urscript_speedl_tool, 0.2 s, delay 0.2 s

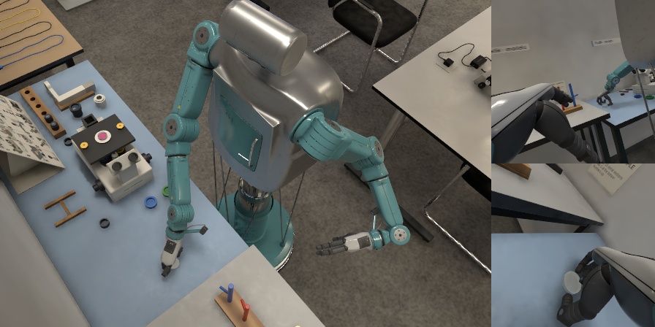R -169 1474 526, 0 100 0, -42 0 -91, 30, tips 15 16 107, 16 78 108, 6 43 74. L 351 1320 549, -72 67 16, 64 55 54, 96, tips 15 12 123, 21 -106 124, 4 -106 125. Base. Camera 1471, 5 84 54, 100 -6 0

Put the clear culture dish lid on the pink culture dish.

speedl(in_tool([0.000, 0.001, 0.005, 0.00, 0.00, 0.00]), a=5) # right
rq_move(204) # right
set_thumb([0.003, 0.011, -0.005]) # right
set_index([0.001, -0.021, 0.000]) # right
set_middle([0.000, 0.000, 0.000]) # right
speedl(in_tool([0.000, 0.000, 0.000, 0.00, 0.00, 0.00]), a=5) # left
rq_move(0) # left
set_thumb([0.000, 0.000, 0.000]) # left
set_index([0.000, 0.000, 0.000]) # left
set_middle([0.000, 0.000, 0.000]) # left
set_base([0.000, 0.000, 0.00])
